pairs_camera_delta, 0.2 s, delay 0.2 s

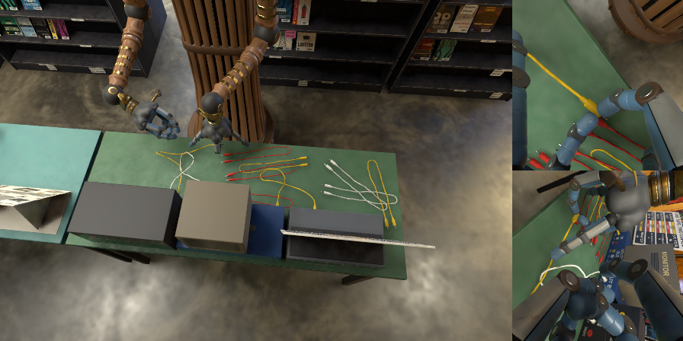R -347 -161 1304, 83 52 18, -19 58 -79, 0, tips 0 17 154, 17 0 179, 0 -25 111, -17 0 179. L -168 -118 1405, -1 48 88, -1 -88 48, 5, tips 0 13 162, 128 0 172, 1 -12 162, -128 0 172. Base. Camera 2061, -3 -41 -91

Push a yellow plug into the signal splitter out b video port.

R: position x=+15 y=+9 z=+3 thumb thumb_x=+0 thumb_y=+3 thumb_z=-3 index index_x=+0 index_y=-1 index_z=+0 middle middle_x=+0 middle_y=-1 middle_z=+2 ring ring_x=+0 ring_y=+0 ring_z=-1 | L: position x=-7 y=+13 z=-26 rotation rx=-7.2 ry=+2.6 rz=+12.5 grip=-5 thumb thumb_x=+0 thumb_y=-5 thumb_z=-4 index index_x=+1 index_y=+0 index_z=-1 middle middle_x=+0 middle_y=+9 middle_z=-7 ring ring_x=-2 ring_y=+0 ring_z=-2 | base forward=+0 left=+0 turn_left=+0.0
